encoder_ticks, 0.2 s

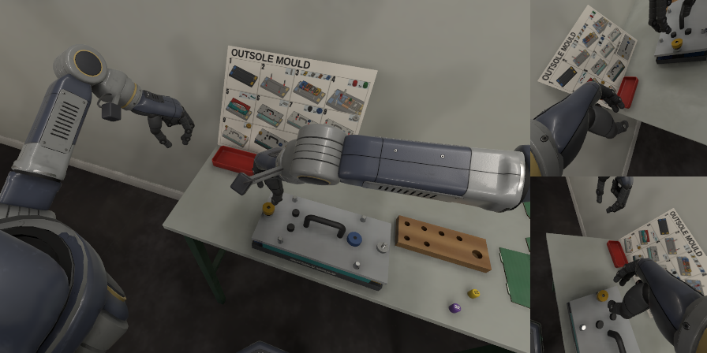R joints 5 96 -97 96 65 -58 56, 426 135 152, 0 0 -100, 71 71 0, 39, tips 15 20 124, 24 74 126, 6 74 126, -10 40 66, -21 40 59. L joints 72 64 -55 79 84 -91 -47, 486 402 163, 0 0 -100, -71 71 0, 24, tips 15 -27 125, 23 -66 125, 7 -66 125, -10 -40 66, -21 -39 59. Torso joints 570. Base. Camera 106 28 607, 60 22 -77, 34 -94 0
2101,3137,939,3138,2782,1388,2689,39,15,20,124,24,74,126,6,74,126,-10,40,66,-21,40,59,2863,2782,1426,2951,3004,1008,1517,24,15,-27,125,23,-66,125,7,-66,125,-10,-40,66,-21,-39,59,570,0,0,2048

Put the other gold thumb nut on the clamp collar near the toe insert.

2102,3137,939,3138,2781,1389,2689,39,15,21,124,24,74,126,6,75,126,-10,40,66,-22,40,58,2863,2782,1426,2952,3004,1008,1518,24,15,-27,125,23,-66,125,7,-66,125,-10,-40,66,-22,-39,59,570,0,-1,2049
